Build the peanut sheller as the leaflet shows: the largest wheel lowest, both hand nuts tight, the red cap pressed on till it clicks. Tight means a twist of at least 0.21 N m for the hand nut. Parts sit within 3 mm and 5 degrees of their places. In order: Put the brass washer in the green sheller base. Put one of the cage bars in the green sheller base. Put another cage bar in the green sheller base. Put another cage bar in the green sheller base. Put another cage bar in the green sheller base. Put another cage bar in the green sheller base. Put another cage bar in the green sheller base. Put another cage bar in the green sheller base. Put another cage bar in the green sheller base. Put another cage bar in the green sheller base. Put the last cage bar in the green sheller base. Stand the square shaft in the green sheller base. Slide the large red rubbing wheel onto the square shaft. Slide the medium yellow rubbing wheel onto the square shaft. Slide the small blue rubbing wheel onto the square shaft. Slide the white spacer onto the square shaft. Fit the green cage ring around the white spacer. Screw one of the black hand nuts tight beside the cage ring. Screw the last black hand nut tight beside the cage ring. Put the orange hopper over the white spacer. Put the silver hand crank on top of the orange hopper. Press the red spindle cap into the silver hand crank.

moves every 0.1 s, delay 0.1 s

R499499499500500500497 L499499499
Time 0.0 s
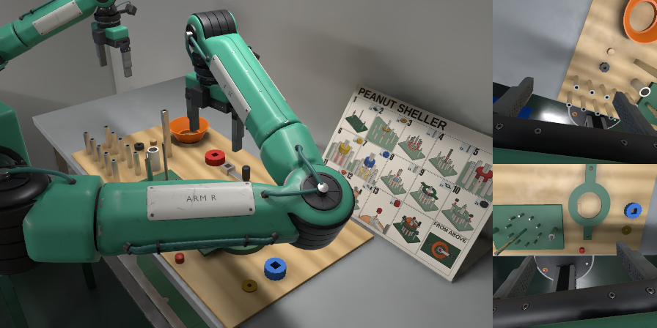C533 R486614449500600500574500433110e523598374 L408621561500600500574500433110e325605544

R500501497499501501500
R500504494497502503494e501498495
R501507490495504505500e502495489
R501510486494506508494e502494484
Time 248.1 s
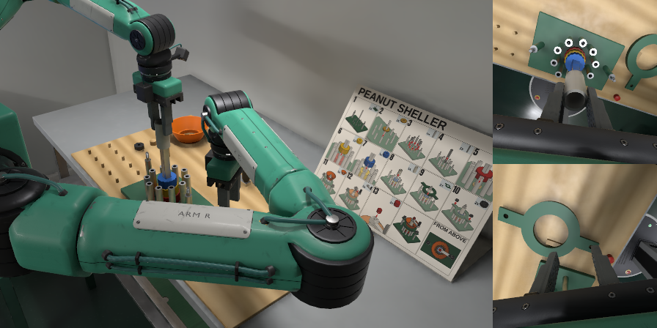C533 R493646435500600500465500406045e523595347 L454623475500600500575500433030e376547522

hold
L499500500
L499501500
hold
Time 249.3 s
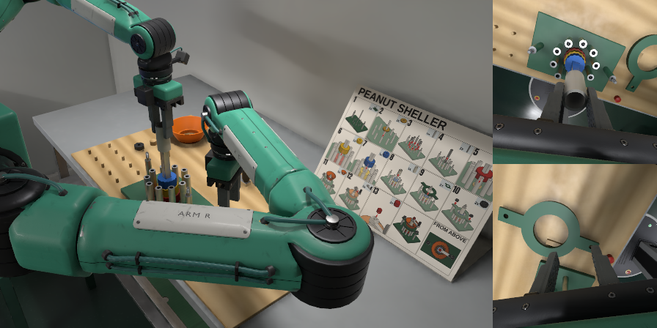C533 R493646435500600500465500406045e523595347 L454625475500600500575500433030e376548522

L499505499
L498505500
L498505500
L498505500
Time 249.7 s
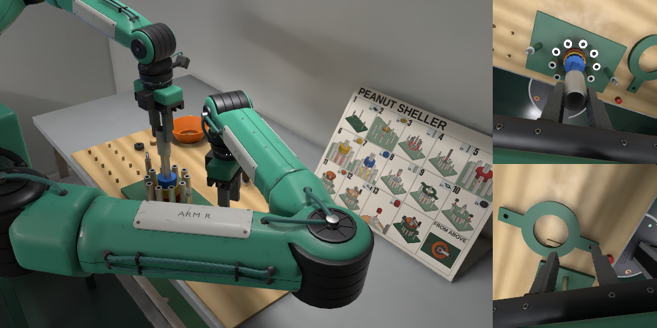C533 R493646435500600500465500406045e523595347 L454628475500600500575500433030e377550522

L498505500
L499505500
L499505500e503500499
L499504500
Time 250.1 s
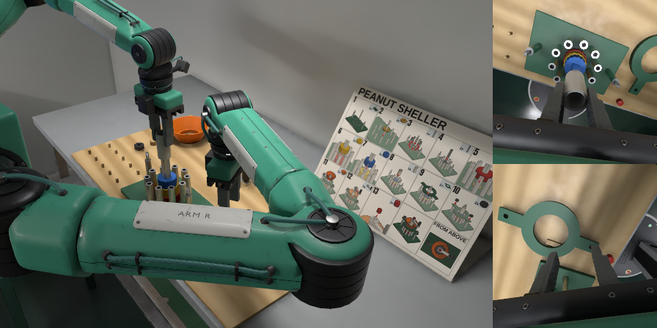C533 R493646435500600500465500406045e523595347 L454631475500600500575500433030e378551523

L499504500
L499505500
L499504500
L498504500
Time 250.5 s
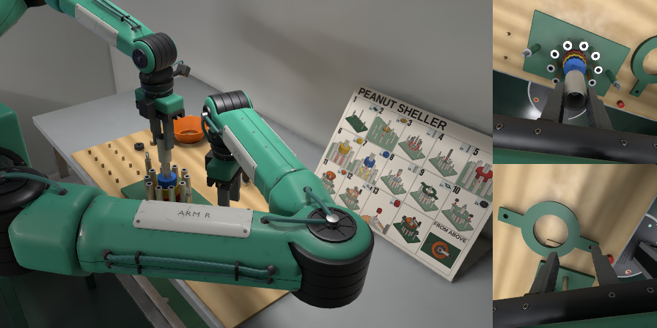C533 R493646435500600500465500406045e523595347 L454633475500600500575500433030e379551522

L498505500
L498505500
L498505500
L499505500
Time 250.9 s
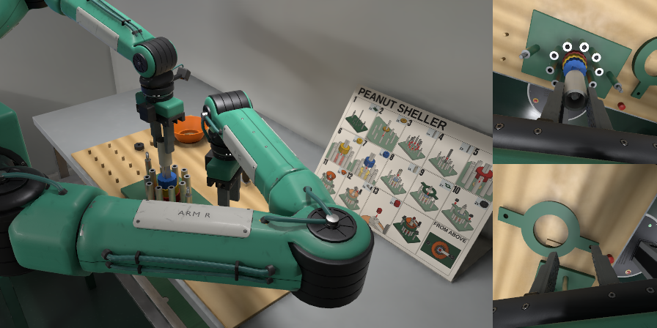C533 R493646435500600500465500406045e523595347 L454635475500600500575500433030e379552523

L499505499
L499504499
L498504500
L498504500
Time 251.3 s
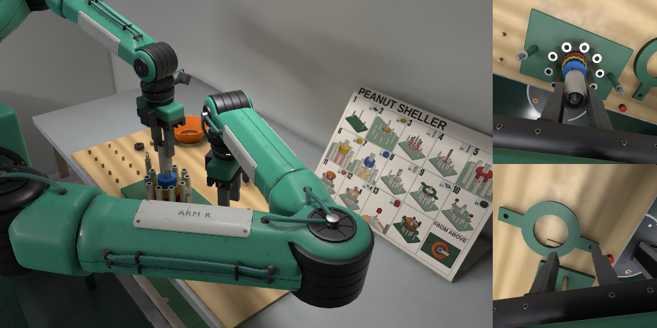C533 R493646435500600500465500406045e523595347 L454637475500600500575500433030e380554523

L499504500
L499504500
L498505500
L498505500
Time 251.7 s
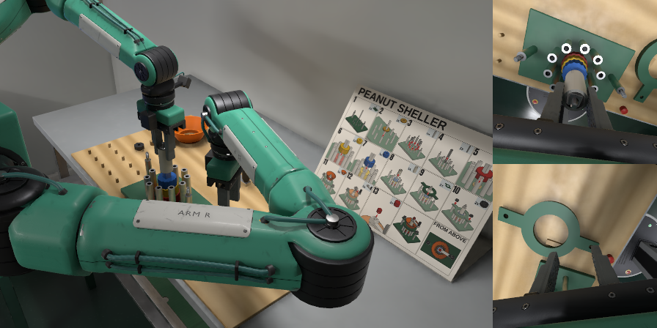C533 R493646435500600500465500406045e523595347 L454640475500600500575500433030e380555523

L498505500
L498505500
L498505499
L499503499
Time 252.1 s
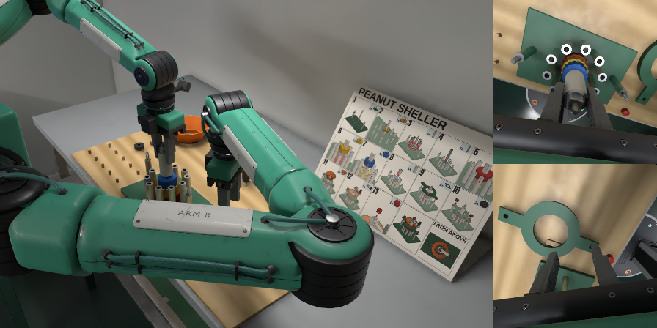C533 R493646435500600500465500406045e523595347 L454642475500600500575500433030e381556523

L499502499
L499501500
L498501500
L498501501
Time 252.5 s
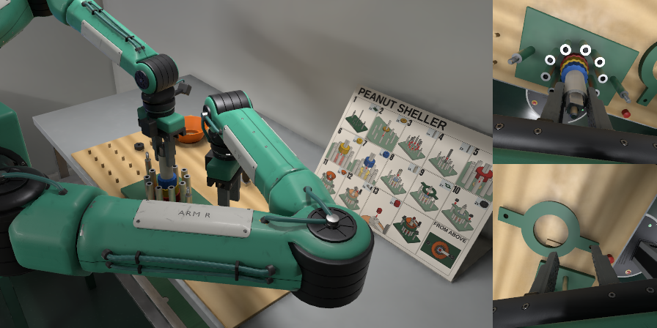C533 R493646435500600500465500406045e523595347 L454644474500600500575500433030e381557523

L498501501
L499501500
L499501500
hold
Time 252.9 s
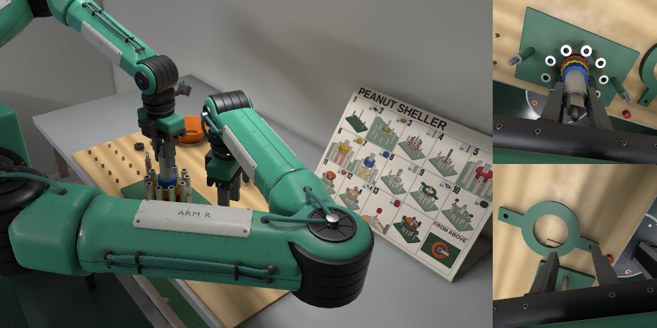C533 R493646435500600500465500406045e523595347 L454644475500600500575500433030e381557524

L499502500
hold
L499499500
hold
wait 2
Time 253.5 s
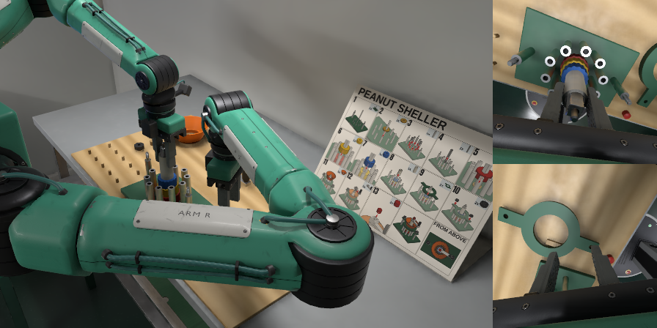C533 R493646435500600500465500406045e523595347 L454644475500600500575500433030e381557524

hold
hold
L498499500500500500514
L498499500500500500510
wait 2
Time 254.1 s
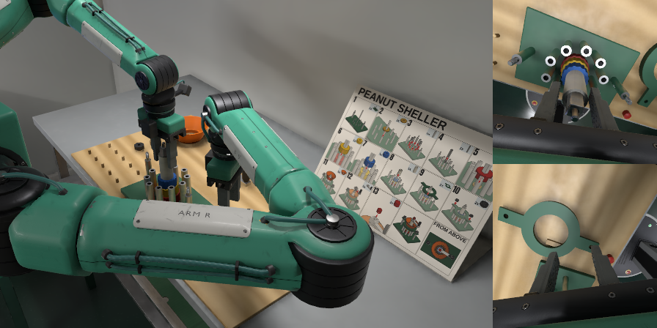C533 R493646435500600500465500406045e523595347 L454644475500600500575500433040e381557524

L499497499
L499489499
L500479499
L500467499
L499460499
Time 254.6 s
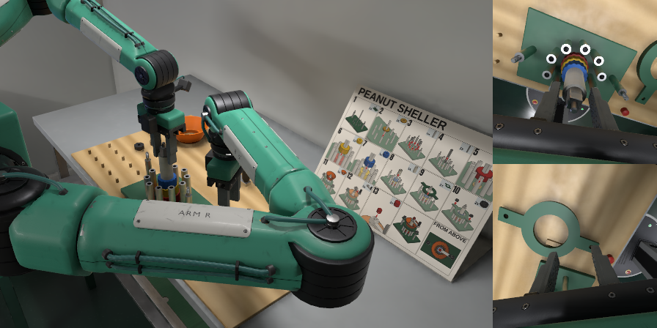C533 R493646435500600500465500406045e523595347 L454640475500600500575500433040e381555523

L495461502e489482497
L491468508
L484481516
L478494524500501500504
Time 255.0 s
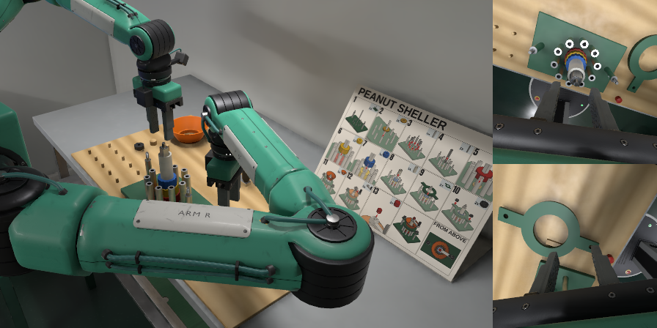C533 R493646435500600500465500406045e523595347 L453625476500600500575500433040e375548523

L473502530
L471505533e466506516
L469506534
L469505534
